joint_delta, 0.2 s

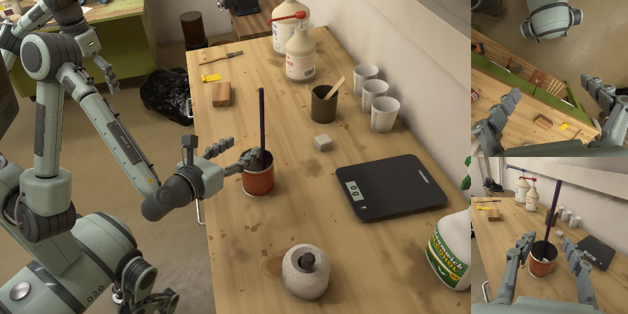R joints 151 -1 98 130 106 93 -130, 425 -502 1038, 97 1 -26, 1 -100 0, 59. L joints 122 9 -71 83 -58 114 -93, 404 -56 1082, 0 0 -100, 0 100 0, 116. Torso joints 230. Camera -21 -898 1591, 53 49 -69, 59 -80 -12

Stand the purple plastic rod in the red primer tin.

R530495440502438527512504 L500500500499499500500500
